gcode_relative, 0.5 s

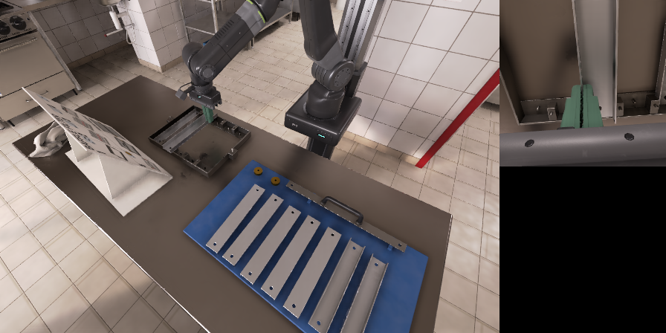R 463 -295 970, 1 1 -100, -2 -100 -1, 1. Base. Camera 923 223 1510, -51 -37 -78, -57 82 -2

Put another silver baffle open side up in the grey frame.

G91 G1 X-32.8 Y-64.2 Z-21.6 A-0.2 B0.3 C0.6 S0.0
